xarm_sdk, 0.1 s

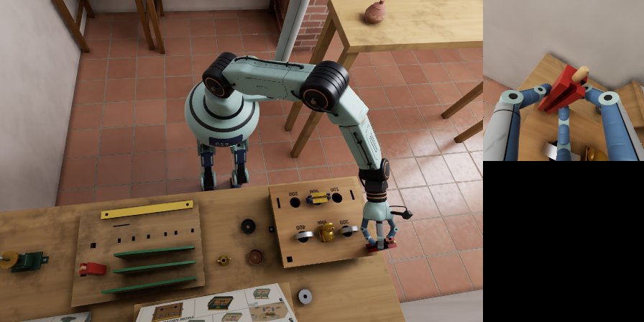R 588 458 981, 86 4 -51, 4 -100 -1, 31, tips 0 -29 147, 18 11 144, -17 11 144. Base. Camera 655 -81 1870, -42 12 -90, 13 99 7
arm.set_servo_cartesian([588.3, 458.0, 980.9, -178.8, -59.4, 1.5])
arm.set_gripper_position(187)
arm.move_thumb(0.0, -29.3, 146.9)
arm.move_index(17.6, 11.3, 144.2)
arm.move_middle(-17.4, 10.8, 144.0)
base.move(0.0, 0.0, 0.0)

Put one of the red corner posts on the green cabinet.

arm.set_servo_cartesian([588.2, 458.0, 975.8, -178.8, -59.4, 1.5])
arm.set_gripper_position(97)
arm.move_thumb(0.0, -12.8, 140.7)
arm.move_index(17.7, 0.3, 141.7)
arm.move_middle(-17.4, 1.6, 142.1)
base.move(0.1, 0.0, 0.0)
